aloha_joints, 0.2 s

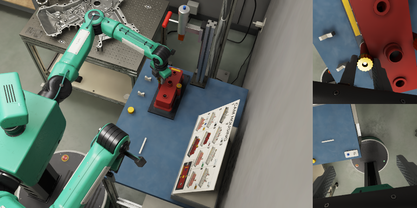R joints 126 15 -80 77 -57 114 -107, 501 -18 524, 0 0 -100, 0 -100 0, 110. L joints 57 93 -58 107 91 -89 75, 440 582 132, 0 0 -100, 87 -49 0, 27. Torso joints 625. Base. Camera 747 -351 1672, -16 45 -88, 94 34 1
[1.000, 1.626, -1.006, 1.862, 1.597, -1.550, 1.308, 0.24, 2.207, 0.259, -1.393, 1.348, -0.996, 1.995, -1.869, 1.00, 0.625, 0.000, 0.000, 0.000]

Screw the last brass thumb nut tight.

[0.988, 1.622, -0.992, 1.857, 1.599, -1.555, 0.835, 0.00, 2.207, 0.259, -1.393, 1.348, -0.997, 1.995, -1.869, 1.00, 0.625, 0.000, 0.000, 0.000]
